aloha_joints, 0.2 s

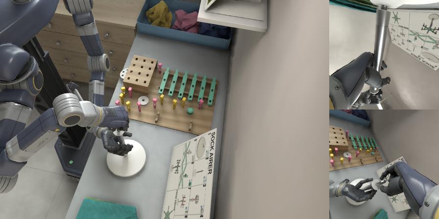R joints 77 78 -63 120 93 -83 1, 388 -226 1117, -1 0 -100, 76 65 -1, 6, tips 8 31 125, 23 60 126, 7 44 74, -10 41 65, -22 40 59. L joints -56 22 -22 48 -128 -63 10, 415 -217 981, 74 13 66, -30 94 15, 29, tips 15 -25 124, 21 -69 125, 4 -69 125, -13 -69 122, -27 -72 109. Torso joints 627. Base. Camera 623 -575 1893, -10 50 -86, 97 25 3
[-0.976, 0.387, -0.390, 0.832, -2.237, -1.095, 0.170, 0.31, 0.015, -0.025, 0.124, 0.021, -0.069, 0.125, 0.004, -0.069, 0.125, -0.013, -0.069, 0.122, -0.027, -0.072, 0.109, 1.339, 1.367, -1.091, 2.098, 1.625, -1.448, 0.019, 0.06, 0.008, 0.031, 0.125, 0.023, 0.060, 0.126, 0.007, 0.044, 0.074, -0.010, 0.041, 0.065, -0.022, 0.040, 0.059, 0.627, 0.000, 0.000, 0.000]

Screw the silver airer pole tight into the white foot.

[-0.976, 0.387, -0.390, 0.832, -2.237, -1.095, 0.170, 0.31, 0.015, -0.025, 0.124, 0.021, -0.069, 0.125, 0.004, -0.069, 0.125, -0.012, -0.069, 0.122, -0.027, -0.072, 0.109, 1.339, 1.367, -1.092, 2.098, 1.625, -1.448, 0.019, 0.00, 0.005, 0.038, 0.125, 0.027, 0.053, 0.125, 0.007, 0.044, 0.074, -0.010, 0.041, 0.065, -0.021, 0.040, 0.059, 0.627, 0.000, 0.000, 0.000]
